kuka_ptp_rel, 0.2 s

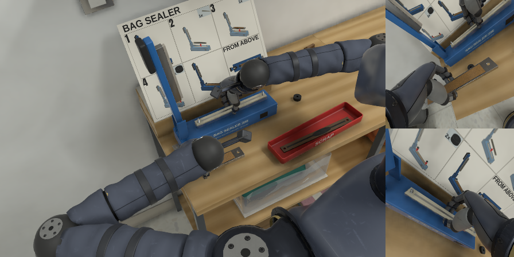R joints 84 22 -88 97 48 -81 77, 584 -15 73, 0 0 -100, 100 2 0, 18, tips 16 29 124, 24 62 125, 7 62 125, -10 42 58, -21 41 53. L joints 80 55 -87 141 45 -88 86, 423 165 73, 0 0 -100, -100 -2 0, 27, tips 15 -24 124, 24 -66 125, 6 -67 125, -10 -43 58, -21 -42 52. Torso joints 580. Base. Camera -74 310 810, 64 -19 -74, -41 -90 -12

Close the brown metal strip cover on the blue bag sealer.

R: GRIP(21.7)
R: SET_thumb({thumb_x -0.2, thumb_y -9.4, thumb_z 1.8})
R: SET_index({index_x 1.1, index_y 5.0, index_z 1.5})
R: SET_middle({middle_x 0.3, middle_y 4.8, middle_z 1.3})
L: GRIP(12.1)
